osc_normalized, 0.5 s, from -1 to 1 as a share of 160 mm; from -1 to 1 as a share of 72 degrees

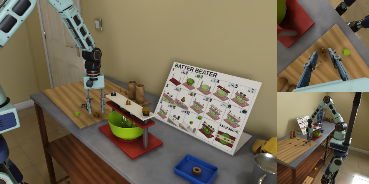R 460 -41 50, 0 1 -100, -86 51 0, 46. Base. Camera -59 -905 559, 63 67 -39, 73 -68 0

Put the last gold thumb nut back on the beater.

[0.007, 0.001, -0.092, 0.000, 0.000, -0.014, 0.33, 0.000, 0.000, 0.000]
